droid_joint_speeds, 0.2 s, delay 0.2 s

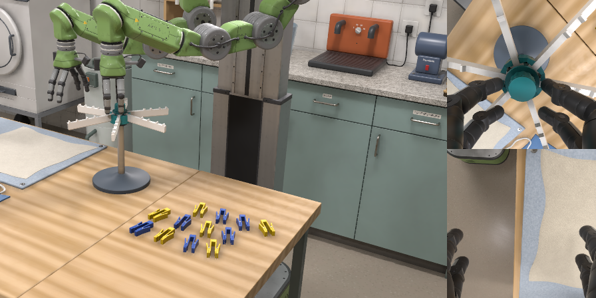R joints 46 -23 73 63 119 149 69, 346 -473 164, 0 0 -100, 100 7 0, 126, tips 18 -74 147, 18 74 147, -18 74 147, -18 -74 147. L joints -36 35 34 44 61 -149 -42, 540 -131 236, 0 0 -100, 75 66 0, 41, tips 18 29 147, 18 -28 147, -18 -28 146, -18 28 146. Torso joints 840. Base. Camera 1740 828 741, -83 -42 -38, -47 88 5

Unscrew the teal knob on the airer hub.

[0.00, 0.08, -0.25, 0.16, 0.03, -0.04, 0.03, 0.00, 0.000, 0.000, 0.000, 0.000, 0.000, 0.000, 0.000, 0.000, 0.000, 0.000, 0.000, 0.000, -0.04, -0.24, 0.21, 0.00, -0.09, 0.10, -2.26, 0.67, 0.000, 0.000, 0.000, 0.000, 0.000, 0.000, 0.000, 0.000, 0.000, 0.000, 0.000, 0.000, 0.036, 0.000, 0.000, 0.00]
